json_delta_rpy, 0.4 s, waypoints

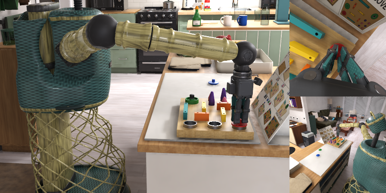R 782 -617 81, 0 0 -100, 23 -97 0, 11. Base. Camera 577 -1916 562, -10 95 -30, 100 10 -2

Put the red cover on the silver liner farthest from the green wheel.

{"arm": {"position": {"x": 0.2, "y": 0.4, "z": -1.8}, "rotation": {"roll": 0.1, "pitch": 0.0, "yaw": 0.0}, "grip": 0.23}, "base": {"forward": 0.0, "left": 0.1, "turn_left": 0.0}}
